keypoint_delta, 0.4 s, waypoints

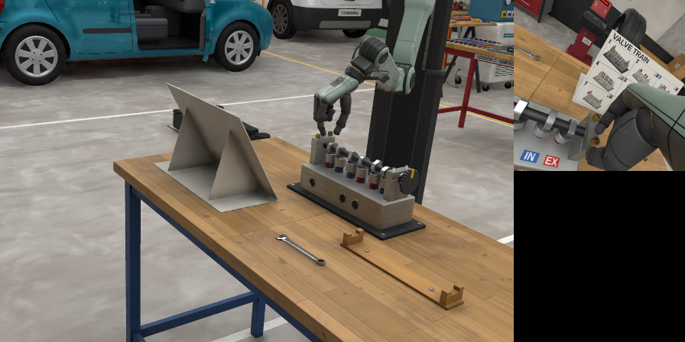R 252 504 1742, 0 100 0, -94 0 -33, 12, tips 19 34 148, 21 78 150, 8 52 89, -13 49 79. Base. Camera 1549, 2 35 94, 100 -7 0

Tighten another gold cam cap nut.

R499501500488499509515499486t500500500i500500500m500500500r500500500 B500500500
